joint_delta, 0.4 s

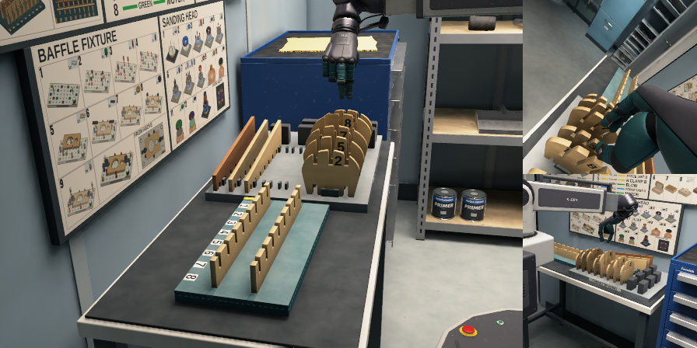R joints 23 87 56 37 -97 -105, 542 -94 222, 1 2 -100, 12 99 2, 22, tips 15 30 122, 23 66 123, 7 66 123, -8 31 78, -19 32 70. Torso joints 687. Base. Camera 536 1203 518, 15 -92 -36, -99 -15 -4

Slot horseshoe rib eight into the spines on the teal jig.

R511468505489513468500t500499500i500500500m500500500r499500499l500500500 B500500500
